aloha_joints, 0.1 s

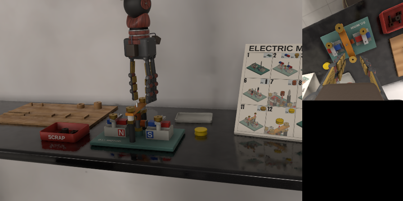R joints 47 35 29 70 0 45 168, 492 -499 130, 0 0 -100, 58 81 0, 52. Torso joints 397. Camera -516 -565 376, 97 4 -26, 3 -100 -5
[0.825, 0.616, 0.506, 1.222, 0.000, 0.790, 2.935, 0.39, 0.397]

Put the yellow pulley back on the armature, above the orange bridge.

[0.825, 0.608, 0.505, 1.226, 0.000, 0.796, 2.935, 0.39, 0.397]
